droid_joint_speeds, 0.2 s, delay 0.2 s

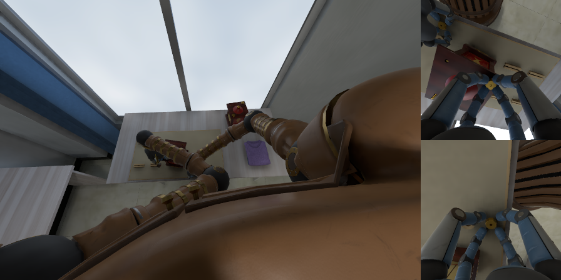R joints 28 47 -133 91 38 -61 -21, 366 -12 767, 0 0 -100, -44 90 0, 37, tips 0 -28 178, 29 0 179, -1 28 179, -28 1 179. L joints -80 49 116 109 -43 -83 -86, 506 172 939, 1 0 -100, -71 70 -1, 18, tips 0 19 178, 19 -1 177, 0 -19 177, -19 -1 176. Torso joints 625. Camera 95 -23 1848, 41 -15 -90, -35 -94 0

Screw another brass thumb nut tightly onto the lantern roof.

[0.00, 0.00, 0.00, 0.00, 0.01, 0.00, 0.00, 0.90, 0.000, -0.023, 0.001, 0.020, 0.000, -0.003, -0.002, 0.027, -0.003, -0.020, 0.002, -0.003, 0.01, 0.00, 0.00, -0.01, 0.00, 0.00, 0.00, 0.89, 0.000, 0.018, 0.003, 0.017, -0.002, 0.002, 0.000, -0.011, 0.001, -0.011, 0.000, 0.000, 0.000]
